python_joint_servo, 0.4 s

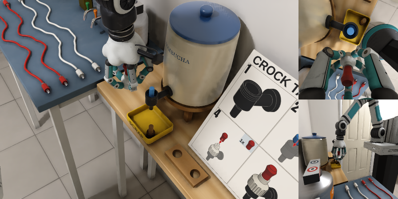R joints -19 18 123 -4 35 -136, 492 138 122, 9 -1 -100, -93 37 -9, 35, tips 0 -26 146, 24 -8 145, 15 21 146, -15 21 146, -25 -8 146. Torso joints 670. Camera 297 -422 701, 28 61 -74, 92 -39 3
arm.servo_j([-0.329, 0.310, 2.145, -0.069, 0.603, -2.380])
arm.gripper.move(0.035)
arm.move_thumb(0.000, -0.026, 0.146)
arm.move_index(0.024, -0.008, 0.145)
arm.move_middle(0.015, 0.021, 0.146)
arm.move_ring(-0.015, 0.021, 0.146)
arm.move_little(-0.025, -0.008, 0.146)
torso.move(0.670)

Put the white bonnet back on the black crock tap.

arm.servo_j([-0.214, 0.185, 2.182, -0.127, 0.592, -2.474])
arm.gripper.move(0.020)
arm.move_thumb(0.000, -0.008, 0.137)
arm.move_index(0.003, -0.003, 0.134)
arm.move_middle(0.002, 0.002, 0.134)
arm.move_ring(-0.002, 0.001, 0.134)
arm.move_little(-0.003, -0.001, 0.134)
